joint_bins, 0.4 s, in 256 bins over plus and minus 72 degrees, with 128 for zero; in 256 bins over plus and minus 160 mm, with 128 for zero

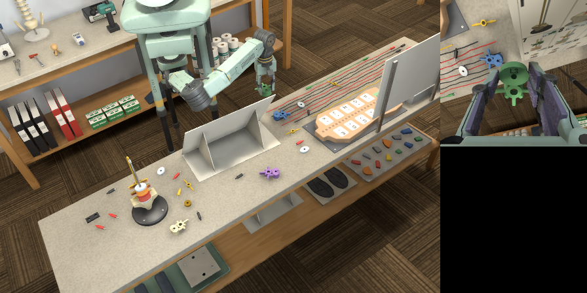R joints -15 106 -70 112 -67 101 122, 339 404 985, 0 1 -100, 17 -99 -1, 45. Torso joints 616. Base. Camera 1714 262 2039, -70 -5 -71, 4 99 -11

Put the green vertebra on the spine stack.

159 132 146 140 143 135 111 88 128 128 128 128
